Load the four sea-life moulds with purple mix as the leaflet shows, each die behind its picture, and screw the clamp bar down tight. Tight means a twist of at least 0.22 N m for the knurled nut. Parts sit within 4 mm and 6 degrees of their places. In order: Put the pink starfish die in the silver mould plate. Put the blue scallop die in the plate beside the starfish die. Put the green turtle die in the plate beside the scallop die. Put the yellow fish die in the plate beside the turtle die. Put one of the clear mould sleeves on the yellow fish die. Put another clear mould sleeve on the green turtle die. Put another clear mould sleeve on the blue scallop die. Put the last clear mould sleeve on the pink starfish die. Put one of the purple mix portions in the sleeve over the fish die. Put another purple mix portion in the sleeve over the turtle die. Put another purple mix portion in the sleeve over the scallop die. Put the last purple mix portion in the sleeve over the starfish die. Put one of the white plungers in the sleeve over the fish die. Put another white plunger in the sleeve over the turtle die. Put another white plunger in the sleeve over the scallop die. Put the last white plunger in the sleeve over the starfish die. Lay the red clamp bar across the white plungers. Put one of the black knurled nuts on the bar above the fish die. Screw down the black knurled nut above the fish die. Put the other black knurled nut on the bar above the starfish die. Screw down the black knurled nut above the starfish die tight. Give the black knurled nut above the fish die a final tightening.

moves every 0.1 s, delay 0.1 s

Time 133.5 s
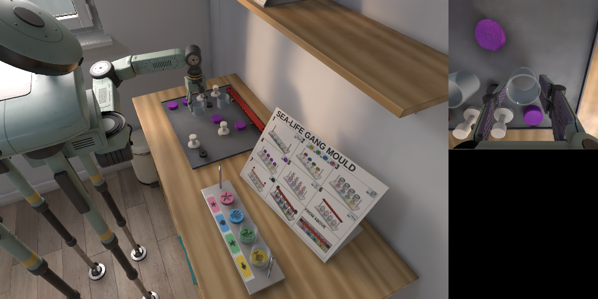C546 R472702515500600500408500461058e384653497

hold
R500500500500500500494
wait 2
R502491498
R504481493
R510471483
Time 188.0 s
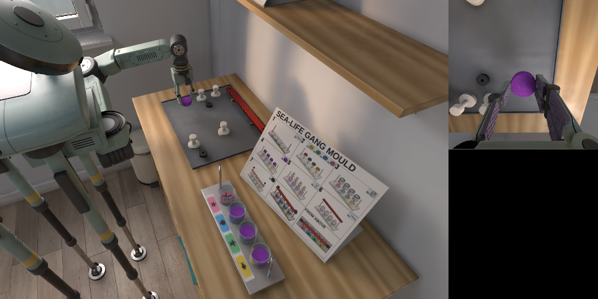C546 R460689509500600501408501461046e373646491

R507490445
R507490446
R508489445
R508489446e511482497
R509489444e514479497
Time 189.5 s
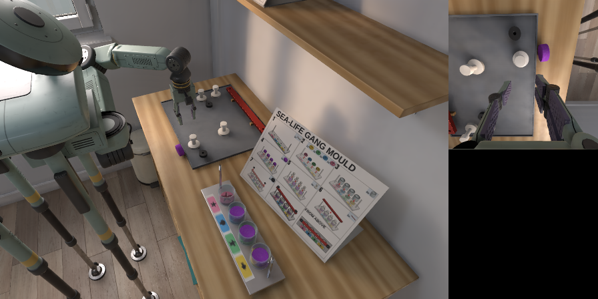C546 R465681467500600501408500461045e379633488

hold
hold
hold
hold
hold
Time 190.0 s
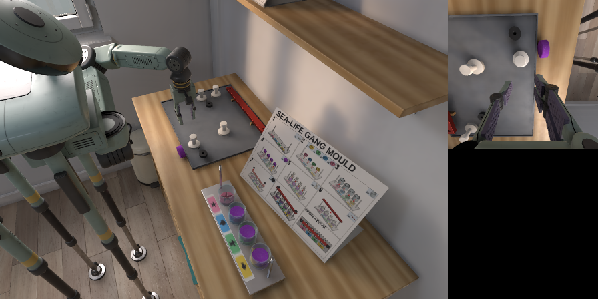C546 R465681467500600501408500461042e379633488

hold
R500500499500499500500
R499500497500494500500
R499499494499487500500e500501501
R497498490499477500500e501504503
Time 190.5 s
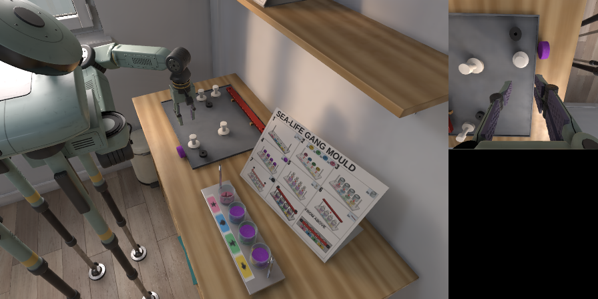C546 R465681466500600501411500455042e379632488

R496498486500467500508e502504503
R496498484500461500500e501498499
R496497482500458500520e501497499
R496497482500458500500e502499501
R495498481500457500523e503500501
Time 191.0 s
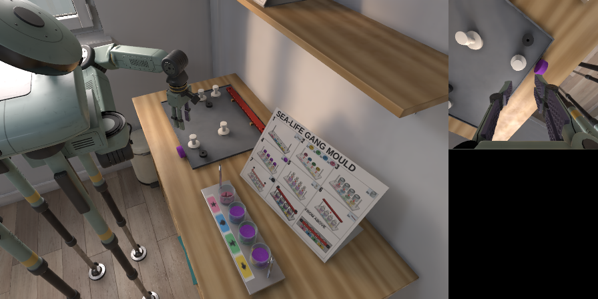C546 R463679459500600501455501411043e379632488

R495501482499457500500e503502502
R495504482499458500500e502500501
R496511484499461500500e501499500
R497517487500468500500e502501501
R497518490500475500500e503508505
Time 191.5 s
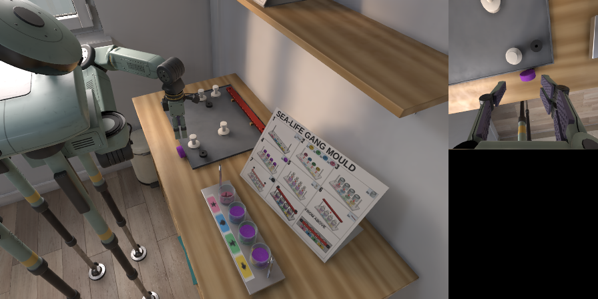C546 R461682449500600500527500404065e380632489

R498514493500483500500e502506504
R499509496500491500500e500501501
R500504498500497500500
hold
hold
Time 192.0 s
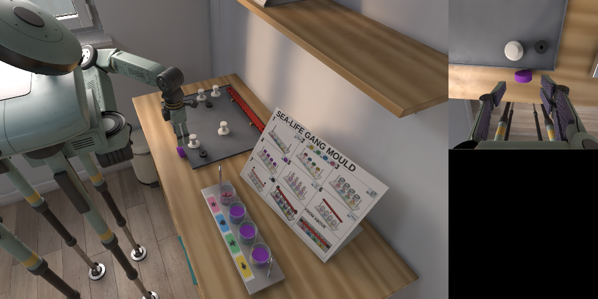C546 R460687447500600500547500412065e381633490

hold
R500502500499500501500
R500506500498499504500
R501511500496499507500
R502515501494500510500e522510511
R502519501493500512500e529521517
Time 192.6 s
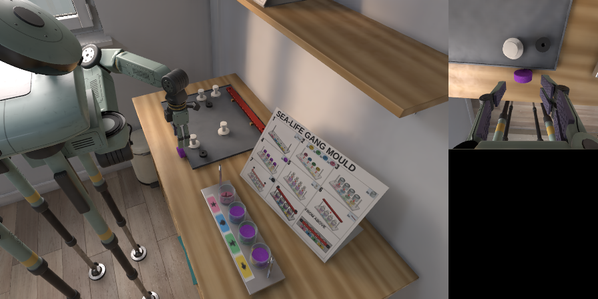C546 R460691447493600496547500412065e384633491

R501521500493499513500e529520515
R501521500496499509500
R500520500498500504500
R500519500
R500517500
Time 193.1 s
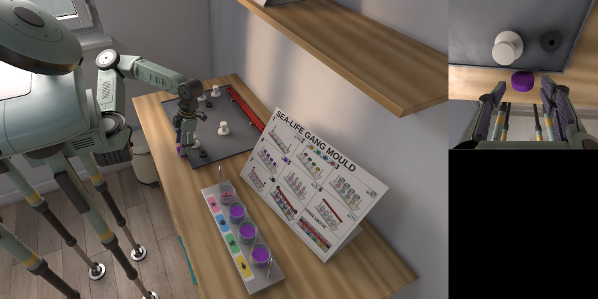C546 R461701447477597487548500412065e395641497

R500513500
R500508500
hold
hold
hold
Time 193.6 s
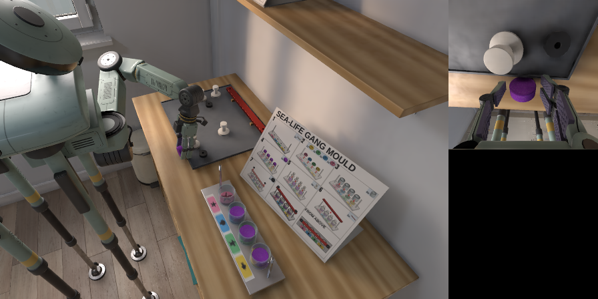C546 R461706447477597487548500412065e395643498

R500500500500500500478
hold
hold
hold
hold
hold
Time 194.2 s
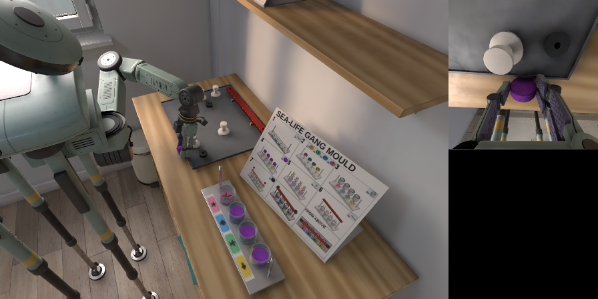C546 R461706447477597487548500412048e395643498

hold
R500500500500500500493
R500500500500500500504
hold
hold
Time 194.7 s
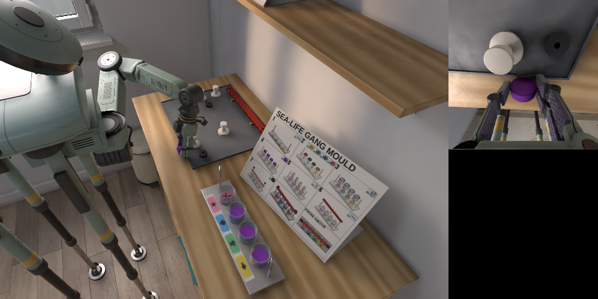C546 R461706447477597487548500412047e395643498

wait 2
R500496500
R500490500
R500481500
R500474500
R500469500
R500467501
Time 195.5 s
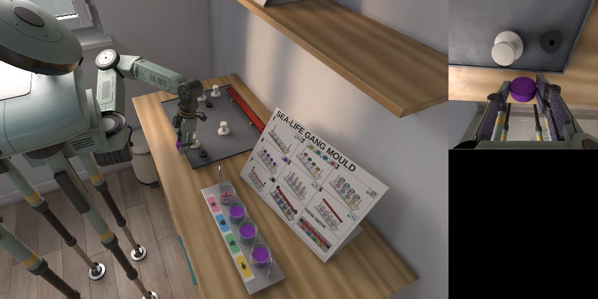C546 R461699447478597488548500412047e394640496

R502471505502500498500
R505479511504500495500
R508489518505500490500
R510495524507500487500
R511499526508500485500
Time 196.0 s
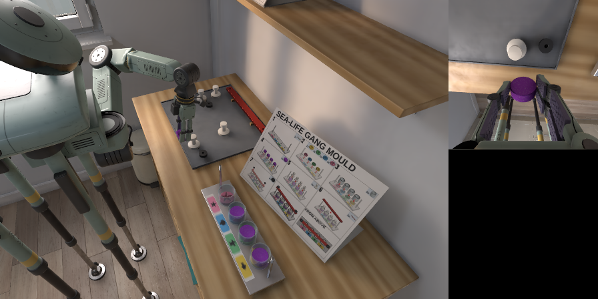C546 R463686451485599492548500412047e390636494

R511500527509500485500
R511500527509500485500
R511500527508500485500
R511500527508500484500
R511500526509500484500
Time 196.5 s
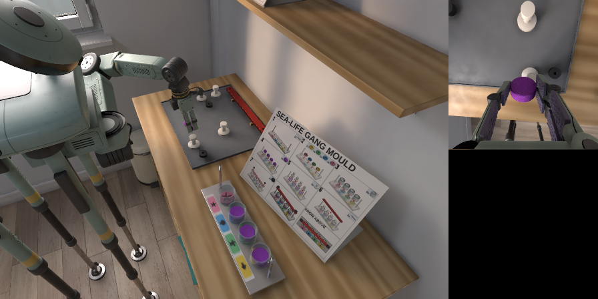C546 R469686465512599507548500412047e378643493

R511500525509500485500
R512500526508500485500
R512501527508500485500
R511500527509500484500
R511500526509500484500
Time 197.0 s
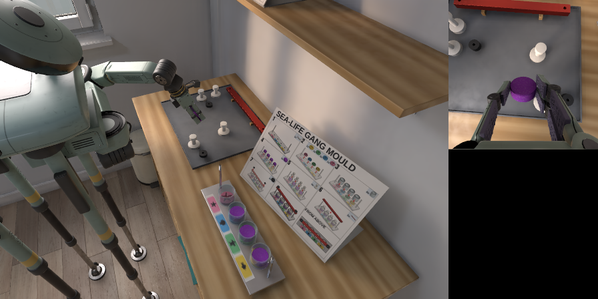C546 R475687479538590521548500412047e367655490

R511501526508500485500
R511503526508500485500
R509506523507500487500
R505517513505500492500
R502528505
